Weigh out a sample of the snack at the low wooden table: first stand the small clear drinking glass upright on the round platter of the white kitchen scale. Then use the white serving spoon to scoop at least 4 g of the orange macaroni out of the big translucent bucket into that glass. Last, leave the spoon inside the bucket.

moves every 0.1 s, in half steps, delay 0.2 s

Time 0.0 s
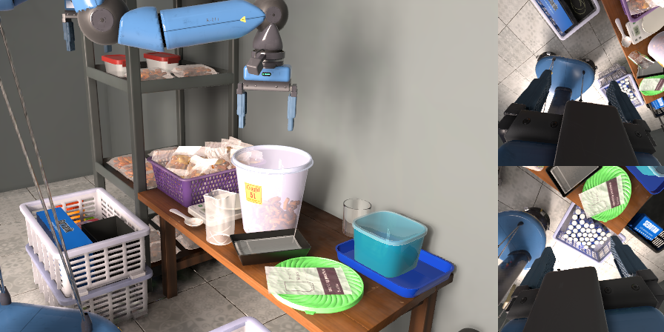C519 R512570509500600500599500485094e433514496 L395540589500600500599500485094e339505538

hold
R507502506504500498500
R518508518507502495500
R536516535514506492500
R555522553521508487500
R565524562526512485500
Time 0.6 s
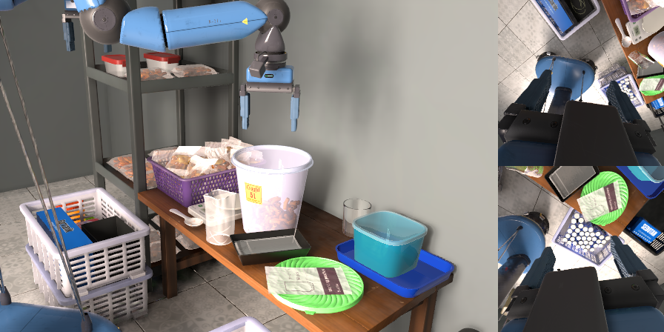C519 R515571512502600504599498484094e434514496 L395540589500600500599500485094e339505538

R567522567528514484500
R566516565528516484500
R566512564529518486500
R561508559529520486500
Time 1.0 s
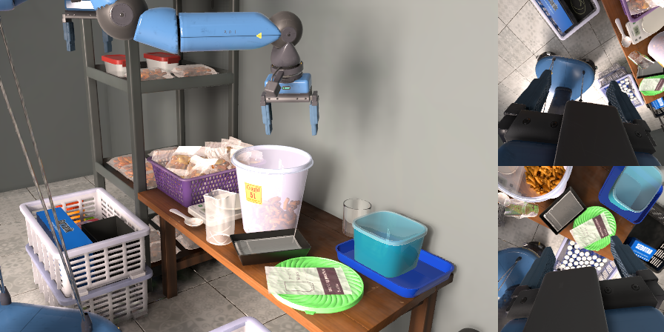C519 R529577526514597522596492474094e441512497 L396540589500600500599500485094e339505538

R559504553529522486500
R556500546528524488500
R556498541526524489500
R554496536525526492500
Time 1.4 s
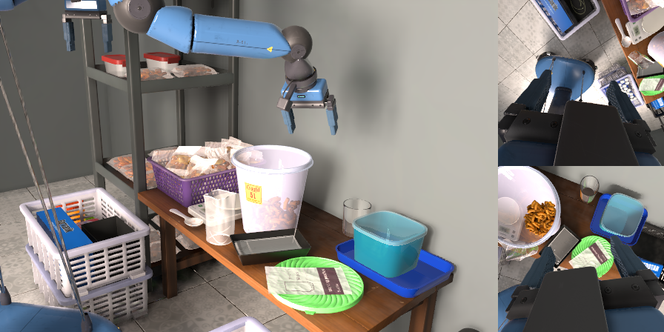C519 R543579538528588538590490457094e449509500 L396540589500600500599500485094e339505538

R552494530525528492500
R548494526523526493500
R543494521521526493500
R537494515517522495500
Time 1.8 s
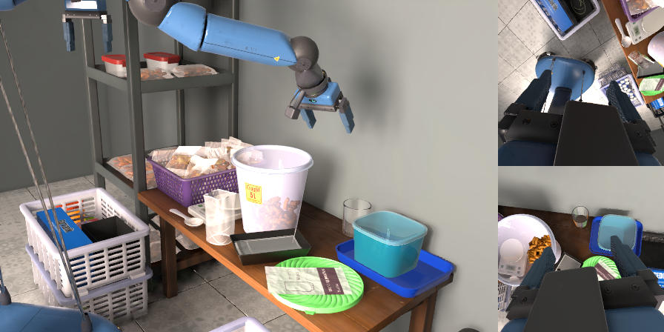C519 R555578546542578547579495438094e456505502 L396540589500600500599500485094e339505538

R525496507511514495500
R512498502506508498500
R504498500
hold
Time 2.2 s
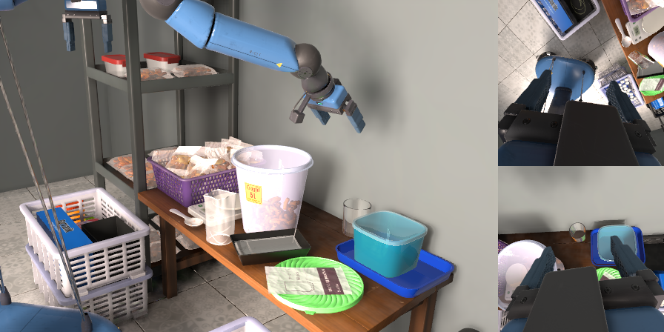C519 R562577548551571548569499428094e460502503 L396540589500600500599500485094e339505538

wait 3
R500498500 L500502500
Re495512498 L500506500e500508500
L499510498e500514500
Re490522498 L500512500e500516500
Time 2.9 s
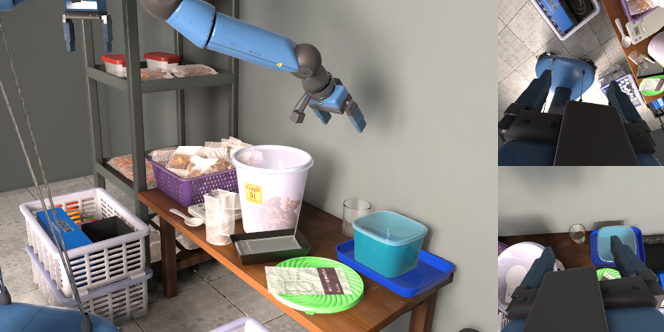C519 R562577549552571548569500427094e461502503 L396541589500600500599500485094e339505538

Re490522498 L500516500e500516500
Re490526498 L500520500e500520500
Re488530498 L500522500e500524500
Re488532498 L500526500e500526500
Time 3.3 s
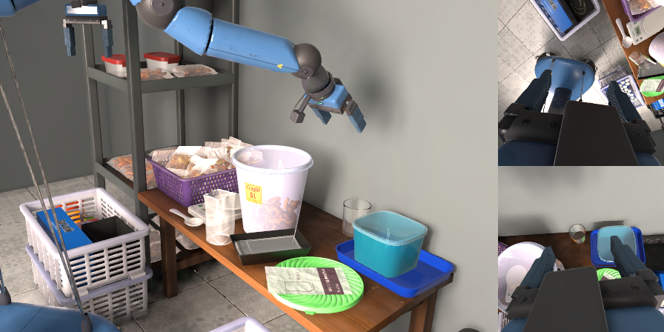C519 R562577549551571548569500427094e459507503 L396544589500600500599500485094e339509538

Re490534498 L500528500e500528500
R498498501e490538498 L499530498e500532500
Re490540498 L499532498e500534500
Re493542499 L498536501e500536500
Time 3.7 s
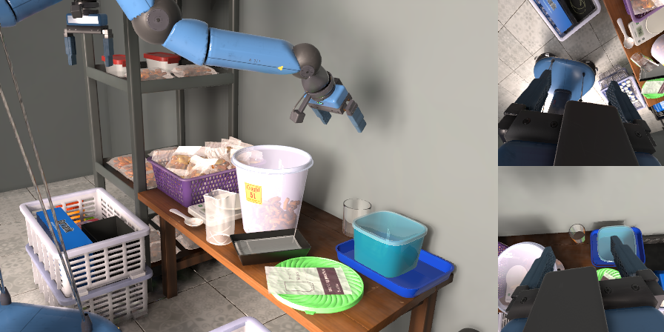C519 R562577549551571548569500427094e457514502 L396550589500600500599500485094e339514538

Re493542499 L498538501e500538500
Re495542498 L500538500e500540500
Re496542500 L500540500e500540500
Re497542499 L500542500e500540500
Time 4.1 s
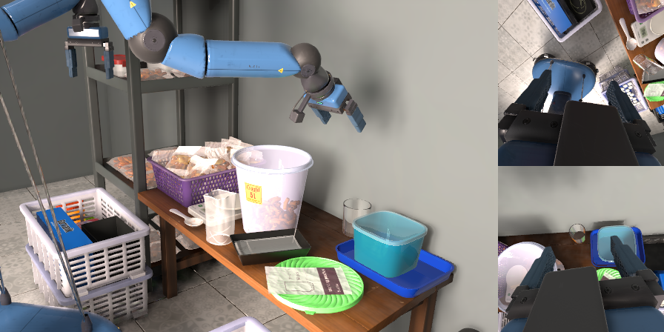C519 R562577549551571548569500427094e454523502 L395559589500600500599500485094e339522538

Re497540499 L500542500e500540500
Re500540500 L500544500e499540498
Re502540499 L500544500e499540498
Re503538501 L500544500e499540498
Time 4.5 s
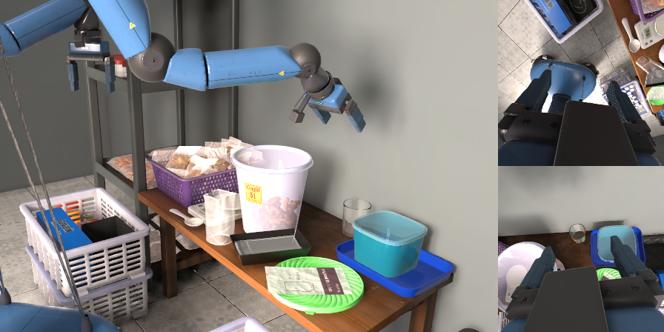C519 R562577549551571548569500427094e453533502 L395568589500600500599500485094e339531538

Re503538501 L500540500e500540500
Re504538500 L499540498e500540500
Re504538500 L499536498e500540500
Re505538502 L500538500e500540500
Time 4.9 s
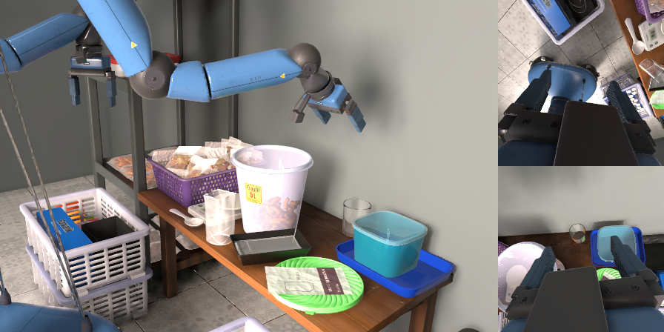C519 R562577549552571548569500427094e454541502 L396578589500600500599500485094e339540538

Re507536501 L500540500e500540500
Re507536501 L500540500e500540500
Re507536501 L500538500e500540500
Re510536502 L500536500e500540500
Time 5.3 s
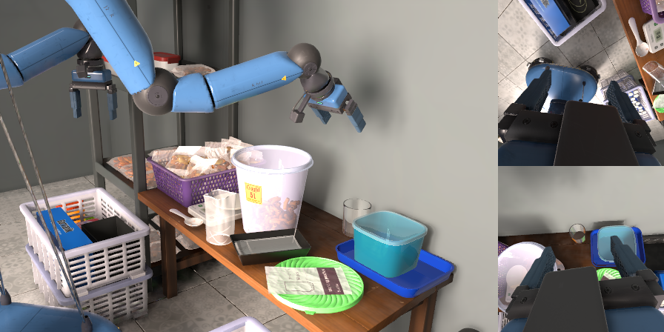C519 R562577549552571548569500427094e455550502 L395587589500600500599500485094e339549538

Re510534502 L500534500e501540502
Re510534502 L500532500e501540502
Re510534502 L500530500e501538502
Re510528502 L500528500e500532500
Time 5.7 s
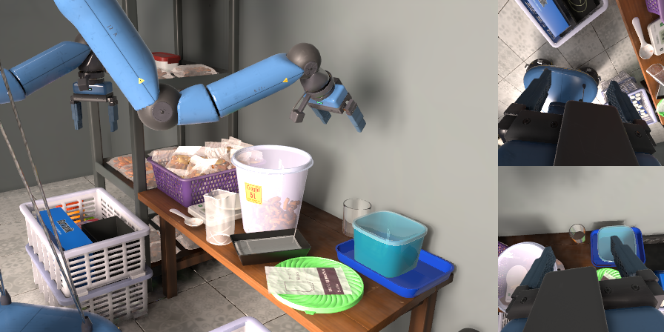C519 R562577549552571548569500427094e457558502 L396595589500600500599500485094e339558538

Re507522501 L500524500e500526500
R500500500e507518501 L500522500e500522500
Re505516502 L500520500e500520500
R500502500 L500516500e500516500
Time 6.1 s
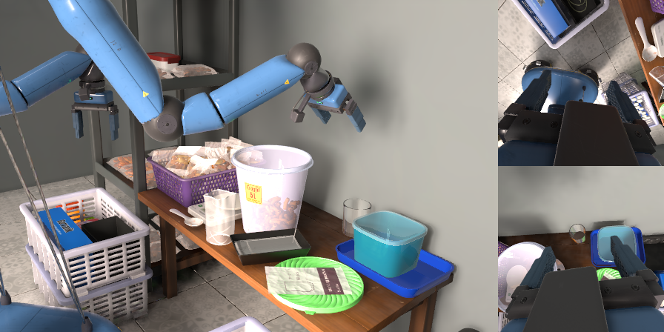C519 R562577549552571548569500427094e459564503 L396601589500600500599500485094e339566538

L499514498e499512498
L499510498e499510498
L500506500
hold
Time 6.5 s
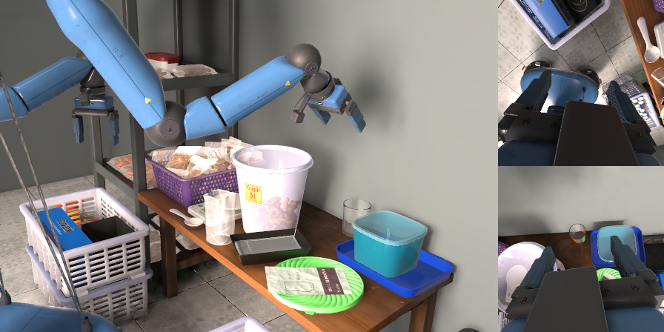C519 R562577549551571548569500427094e460567503 L396605589500600500599500485094e339569538

hold
hold
R500502500 L497502499
R500510500e500510500 L497510499e500512500
R500520500e500522500 L500520500e500522500
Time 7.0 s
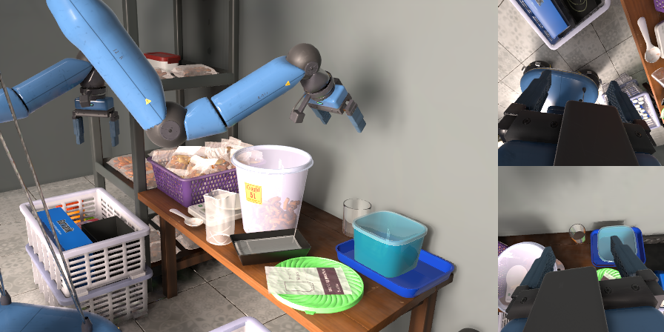C519 R562577549551571548569500427094e460567503 L395605589500600500599500485094e339570538

R500530500e500532500 L500530500e501532502
R500538500e500538500 L500538500e500538500
R500548500e497542499 L500548500e499542498
R500548500e497542499 L500550500e499542498
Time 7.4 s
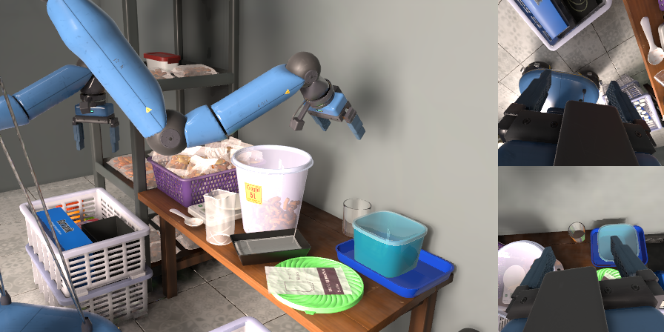C519 R562583549551571548569500427094e460572503 L395611589500600500599500485094e339574538

R500544500e497542499 L500546500e499542498
R500542500e497542499 L500542500e500542500
R499540498e499542498 L500540500e500540500
R499540498e499540498 L500540500e500540500
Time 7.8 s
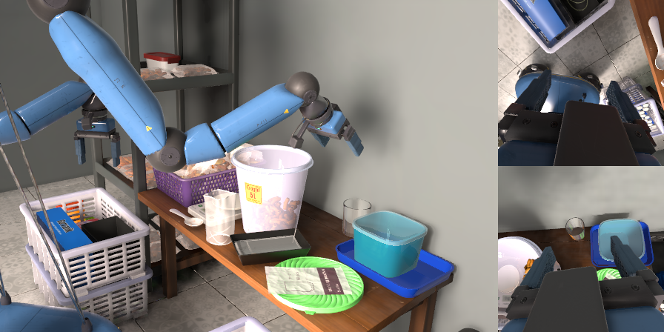C519 R562593549551571548569500427094e460581503 L395622589500600500599500485094e339584538

R500538500e500540500 L500538500e500540500
R500540500e500540500 L500538500e500540500
R500536500e500540500 L500536500e500540500
R500538500e500540500 L500538500e500540500
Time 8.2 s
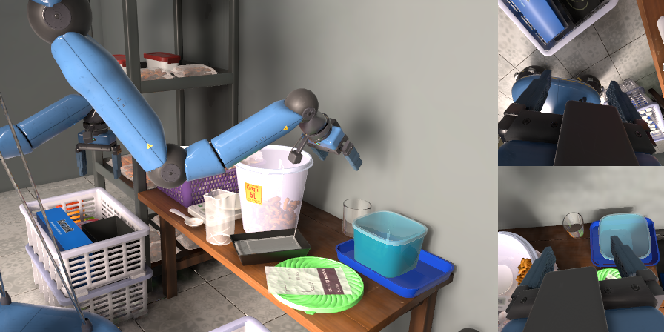C519 R562603549551571548569500427094e460593503 L395632589500600500599500485094e339595538

R500540500e500540500 L500540500e500540500
R500540500e500540500 L500540500e500540500
R500538500e500540500 L500538500e500540500
R500538500e500540500 L500538500e500540500
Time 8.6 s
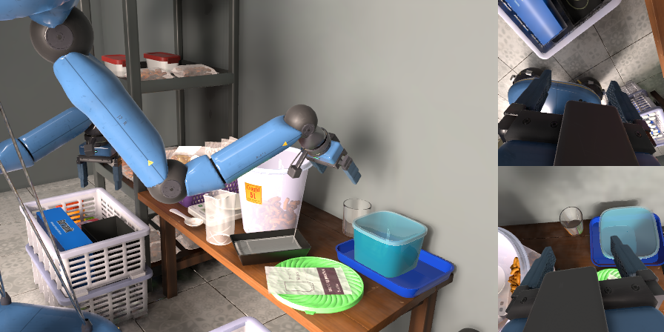C519 R562611549551571548569500427094e460599503 L396639589500600500599500485094e339602538

R500540500e498540501 L500540500e500540500
R500540500e498540501 L499540498e500540500
R500538500e500540500 L499538498e500540500
R500534500e500540500 L500534500e500540500
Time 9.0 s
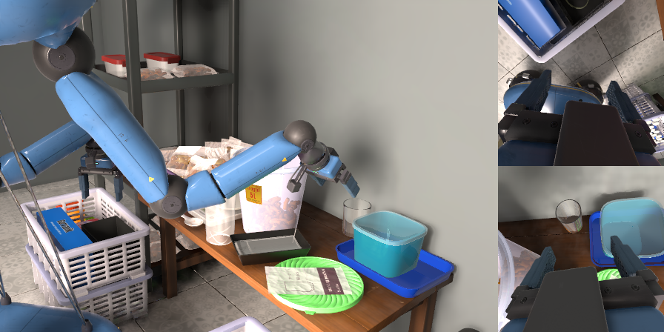C519 R562620549551571548569500427094e460608503 L396648589500600500599500485094e339611538

R500524500e503538501 L500526500e503538503
R499514498e503524501 L500514500e501524502
hold
R500498500
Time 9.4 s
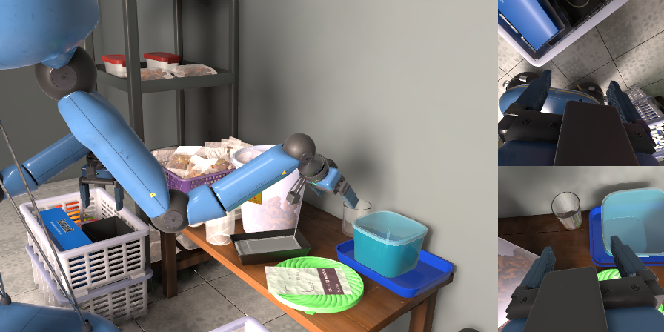C519 R562627549551571548569500427094e460617503 L395655589500600500599500485094e339620538

hold
hold
hold
R504504509505500496500
R508508520510498492500
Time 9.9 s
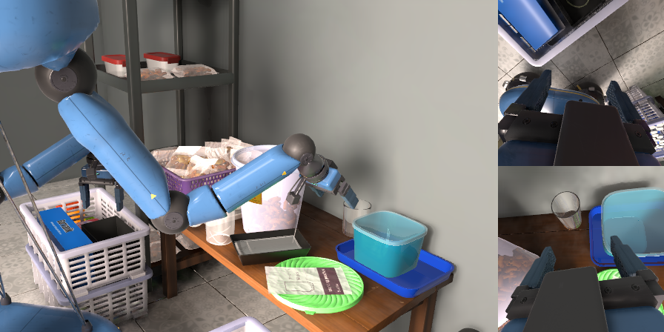C519 R562627549551571548569500427094e460618503 L396655589500600500599500485094e339620538

R515514535514498488500
R519518546518498482500
R522524552521500478500
R522530552521504478500
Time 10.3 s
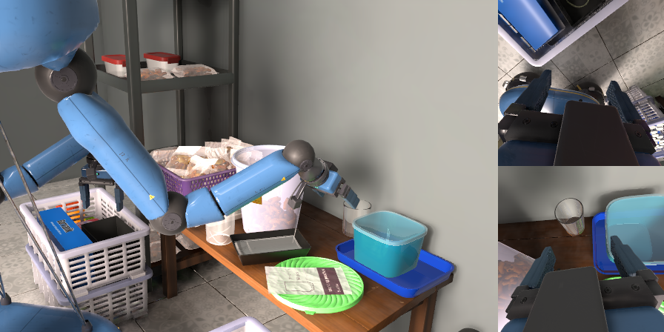C519 R564629553555564553569500428094e459618504 L396655589500600500599500485094e339620538

R521536545519510479500
R520540537516514482500
R516534524512512486500
R511524515507510491500
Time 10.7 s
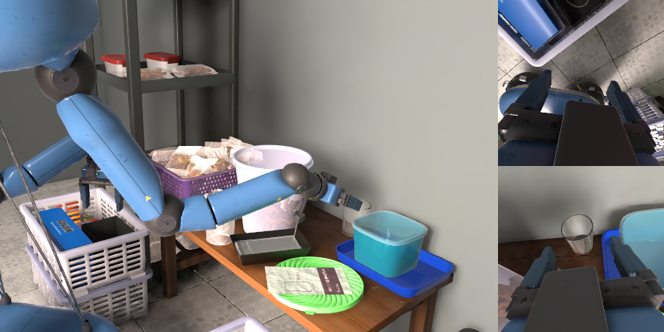C519 R570637565567544559566501425094e454621506 L396655589500600500599500485094e339620538

R505512507504506494500
hold
hold
hold
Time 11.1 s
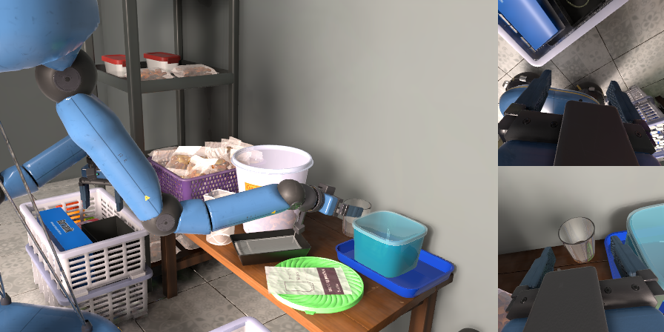C519 R572641568573537557561500421094e454621507 L396655589500600500599500485094e339620538

R505502507
R512504514499498503500
R520508522
R527510528
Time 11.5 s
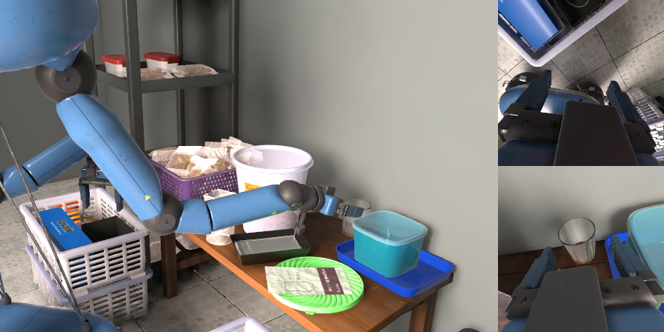C519 R573642569573537557562500421094e454620507 L395655589500600500599500485094e339620538

R530514531498500501500
R528516531
R526516526
R524516520
